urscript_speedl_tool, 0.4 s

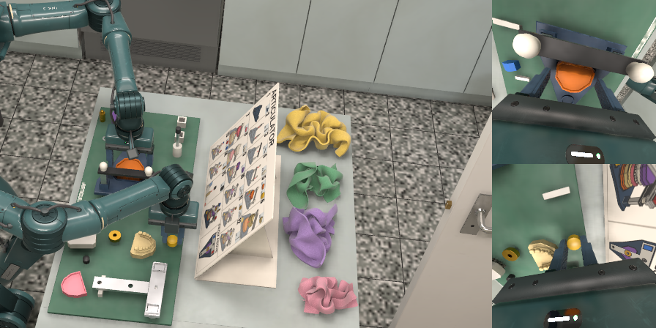R -23 1507 1084, 0 100 0, 100 0 -6, 25. L -143 1488 1288, 0 100 -1, -100 0 5, 85. Base. Camera 1543, 8 75 66, 99 -10 0

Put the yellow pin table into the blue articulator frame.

speedl(in_tool([0.013, -0.007, -0.127, 0.00, 0.00, 0.01]), a=5) # right
rq_move(255) # right
speedl(in_tool([-0.088, 0.012, -0.087, 0.00, -0.01, -0.43]), a=5) # left
rq_move(48) # left
set_base([0.000, 0.000, 0.000])
